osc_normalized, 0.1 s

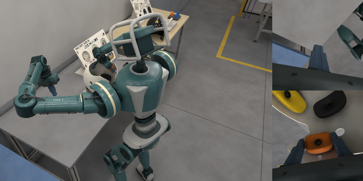R 490 -150 217, 2 -48 -88, 100 4 0, 61. L 391 323 320, -25 -6 -97, -68 -70 22, 0. Base. Camera -532 583 1151, 52 -52 -68, -68 -73 4

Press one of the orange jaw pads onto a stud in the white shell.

[0.000, 0.000, 0.000, 0.000, 0.000, 0.000, 0.07, 0.000, 0.000, 0.000, 0.000, 0.000, 0.000, 1.00, 0.000, 0.000, 0.000]
